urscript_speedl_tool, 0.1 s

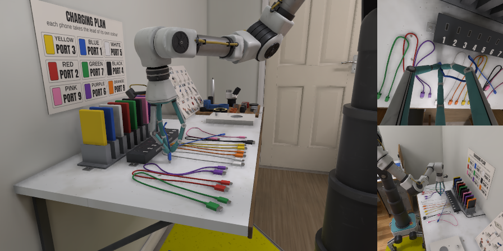R -63 242 674, 8 99 12, 56 -14 82, 3, tips 0 -6 200, 5 6 200, -7 6 200. Base. Camera 286, 0 25 97, 100 2 0

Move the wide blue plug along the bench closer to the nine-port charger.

speedl(in_tool([0.000, 0.000, 0.000, 0.00, 0.00, 0.00]), a=5)
rq_move(255)
set_thumb([0.000, 0.009, -0.009])
set_index([0.011, -0.029, -0.007])
set_middle([0.013, -0.014, -0.014])
set_base([0.000, 0.000, 0.00])
